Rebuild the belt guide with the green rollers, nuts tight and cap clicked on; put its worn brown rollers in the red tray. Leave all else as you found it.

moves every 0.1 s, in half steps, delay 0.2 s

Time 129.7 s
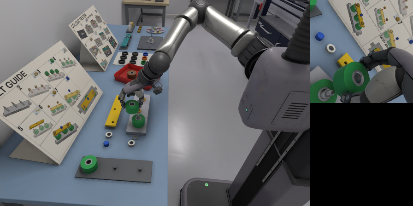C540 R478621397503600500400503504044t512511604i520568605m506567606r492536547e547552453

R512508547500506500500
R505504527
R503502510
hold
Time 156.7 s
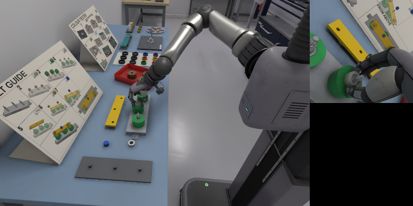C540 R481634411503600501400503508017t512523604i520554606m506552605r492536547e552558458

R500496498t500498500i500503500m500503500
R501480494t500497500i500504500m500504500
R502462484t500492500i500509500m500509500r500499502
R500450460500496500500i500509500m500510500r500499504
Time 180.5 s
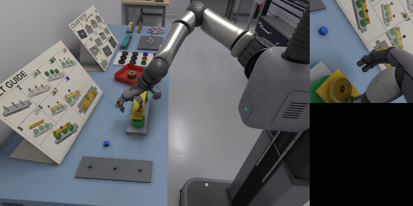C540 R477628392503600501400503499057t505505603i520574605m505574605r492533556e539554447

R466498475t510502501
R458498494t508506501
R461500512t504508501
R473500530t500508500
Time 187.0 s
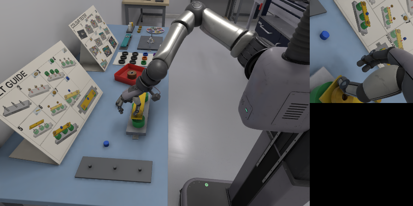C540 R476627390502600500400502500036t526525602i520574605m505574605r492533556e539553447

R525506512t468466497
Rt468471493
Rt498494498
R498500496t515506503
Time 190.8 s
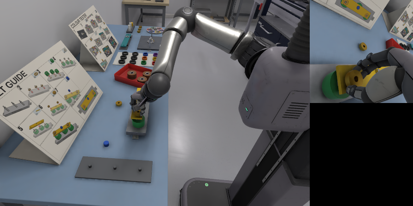C540 R487628390502600498443503582020t511524604i520557605m505556605r492535547e526555431

R498498496500548500500
R498498498500548500500e487502471
R498498498500548500500
R498498498500548500500e491490469
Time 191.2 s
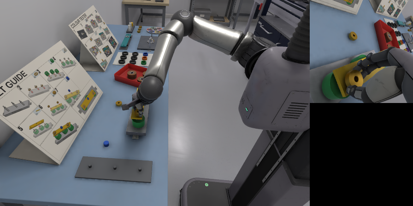C540 R488628390502600497473503596020t511524604i520557605m505556605r491536547e524557426

R500498498500550500500t508529487r500501499e491486467
R500498498500550500500
R500498498500550500500e493488469
R498498500500548500500
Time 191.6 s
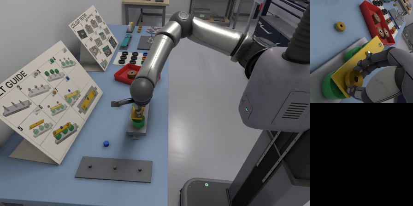C540 R489628389501600497499503600020t511524604i520557605m505556605r491536547e522555420

R498498500500548500500
R498498500500548502500e494498479
R500498500500550500500e496490476
R500498500502550500500
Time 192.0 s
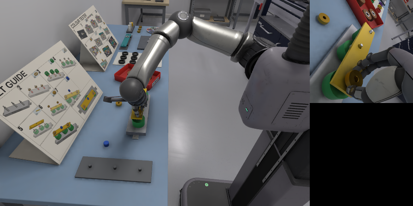C540 R489628388500600497528503596020t511524604i520557605m505556605r491537546e521555416

R500498498502550500500
R500498498500544500500
R500498498500532500500t512529487i497484495
R500498498500522500500
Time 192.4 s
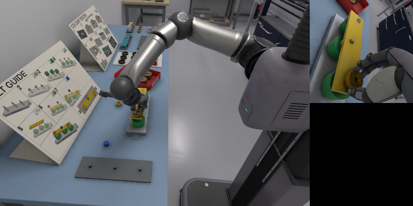C540 R489628387499600498555502583019t508524604i521556605m505556605r491537546e520555413

R502498498500518500500
R502498498500518502500t515529487m499484493
R502498498500496500500
hold
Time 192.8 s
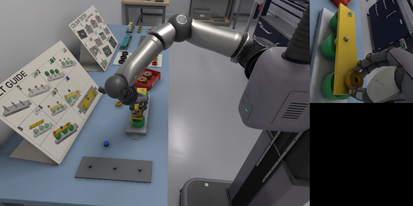C540 R489628386499600498566502575019t507524603i521556605m506557605r491537546e520556413

hold
Rt515530486
hold
R500498498500506500500
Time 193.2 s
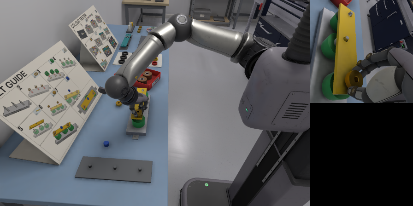C540 R489628386499600498563502578019t509524604i521556605m506556605r491537546e520556413

R500498498500516500500
R500498498500526500500
R500498498500530500500t516530486i497483494
R500498500500528500500
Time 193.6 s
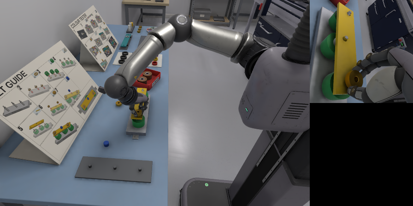C540 R489628386499600498568502573020t509524604i521556605m506556605r491537546e520556413

R500498500500520500500
hold
Rt517530485
hold
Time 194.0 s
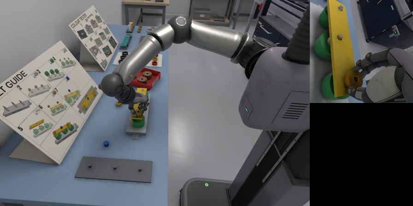C540 R489628385499600498576502564019t509524604i522556605m506556605r491537546e519557413

hold
Rt512519493i497490497m499490496
Rt502503500i499498500m500498500
Rt500499500i500501500m500501500
R500494498t501498500i500503500m500502500
R500482498500500500500t502497500i500504500m500503500
R500466502500492500500t502493500i500506500m500506500r500499501e506470497
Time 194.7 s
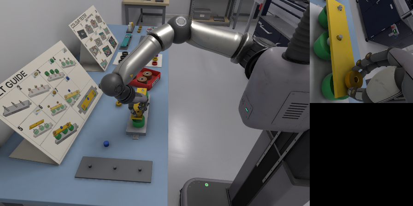C540 R489628386499600498577502564023t507522604i522557606m506558605r491537546e520557413

R490454517500458502500t503489500i499508499m500511499r500498505e512450499
R478454536500420502500t503492501i498506500m499507500r501498506e519442510
R463470555500392500500m499502500r501499506
R451492570500378500500r500499504
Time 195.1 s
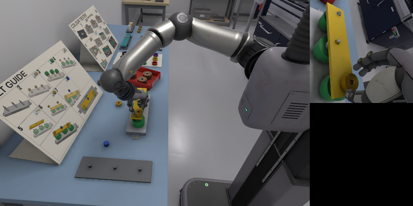C540 R487622388499600498568503574039t510514604i522564605m506567605r491535549e521550414

R447510575500374500500t501501500r500500503
R447520575500374500500t501501500r500500502
R449526573500374500500
R449534573500374500500
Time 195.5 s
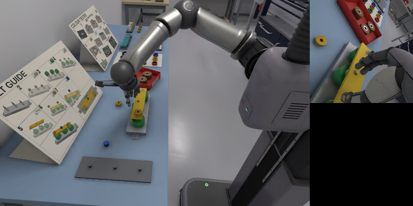C540 R478621402501600497502503600042t512512605i520566606m505567605r492534555e526545424

R451542572500372502500
R453548568500374502500
R460554558500380502500
R465554549500390502500
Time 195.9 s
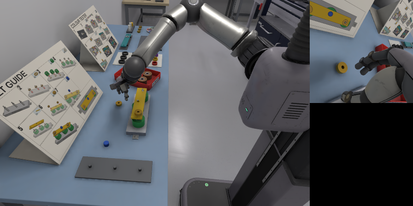C540 R467628417503600498432503573042t513512605i520566606m505566605r492534555e535547439

R477550534500418502500
R484540521500446502500
R493526509
hold
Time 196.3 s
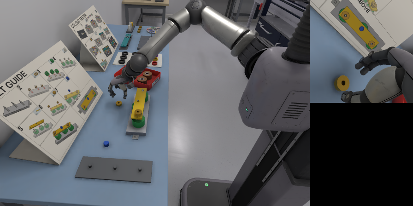C540 R459637425503600501402503521041t513512605i520566606m505566605r492534555e539553447

R500502500498498500500
hold
hold
hold
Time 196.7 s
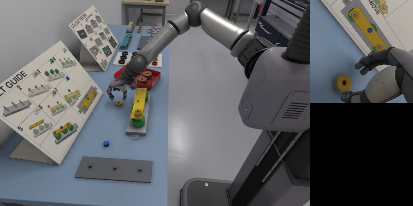C540 R458639426503600500401503514041t513512605i520566606m505566605r492534555e539554447

R502518496
R505536494e492526501
R505544494
R502534496t500504500i500495500m500496500
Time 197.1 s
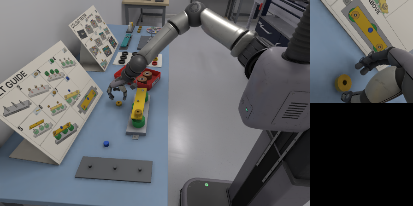C540 R458641426504600500401504514041t513512605i520566606m505566605r492534555e538555447

R500520498t500512500i500488500m500488500
R498510498t500512500i500487500m500488500
Rt500510500i500493500m500492500
Rt500501499m500499499
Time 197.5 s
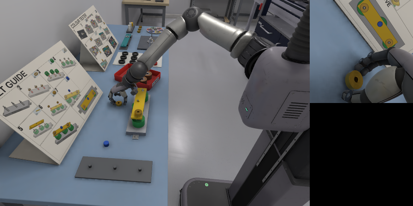C540 R458647425504600500401504514028t513519605i520559606m505559605r492534555e537559446

Rt501508498i499496499m500497499r500500499
R502498498t501514496i499492498m500494498r500500497
R500486498t501518495i498490497m500492497
R502468500
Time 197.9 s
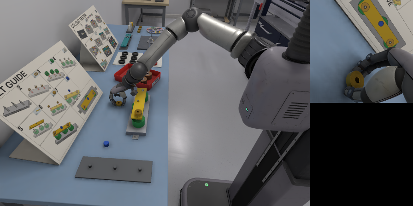C540 R458647425504600500401504514023t513521605i520556606m505557605r492534554e537559446

R508446501t502518495i498490497m500491497r500500498
R520430502r500500498
R544422506500498500500r500500498
R567420510500494500500e578466550
